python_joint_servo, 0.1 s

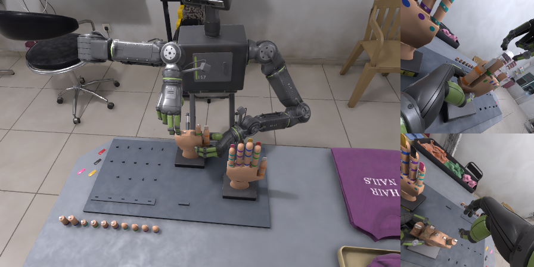R joints 127 39 -97 119 -99 87 -97, 447 -122 253, 8 -2 -100, 99 -9 8, 39, tips 15 20 124, 23 74 125, 7 75 125, -10 40 66, -22 39 60. L joints 28 34 -49 122 37 -26 93, 410 -59 103, -9 -99 -15, -100 9 -1, 22, tips 15 -28 124, 23 -65 125, 7 -65 125, -11 -43 56, -22 -41 51. Torso joints 330. Base. Camera 1028 -11 871, -66 -4 -75, -2 100 -4
right.servo_j([2.220, 0.687, -1.696, 2.070, -1.721, 1.519, -1.688])
right.gripper.move(0.039)
right.move_thumb(0.015, 0.020, 0.124)
right.move_index(0.023, 0.074, 0.125)
right.move_middle(0.007, 0.075, 0.125)
right.move_ring(-0.010, 0.040, 0.066)
right.move_little(-0.022, 0.039, 0.060)
left.servo_j([0.480, 0.601, -0.863, 2.138, 0.645, -0.445, 1.615])
left.gripper.move(0.022)
left.move_thumb(0.015, -0.028, 0.124)
left.move_index(0.023, -0.065, 0.125)
left.move_middle(0.007, -0.065, 0.125)
left.move_ring(-0.011, -0.043, 0.056)
left.move_little(-0.022, -0.041, 0.051)
torso.move(0.330)
base.move(0.000, 0.000, 0.000)

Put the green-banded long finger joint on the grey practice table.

right.servo_j([2.220, 0.565, -1.667, 2.103, -1.697, 1.549, -1.544])
right.gripper.move(0.040)
right.move_thumb(0.015, 0.019, 0.124)
right.move_middle(0.007, 0.074, 0.125)
right.move_little(-0.021, 0.039, 0.060)
left.servo_j([0.478, 0.602, -0.866, 2.135, 0.645, -0.446, 1.613])
left.gripper.move(0.007)
left.move_thumb(0.016, -0.057, 0.112)
left.move_index(0.021, -0.047, 0.118)
left.move_middle(0.006, -0.050, 0.118)
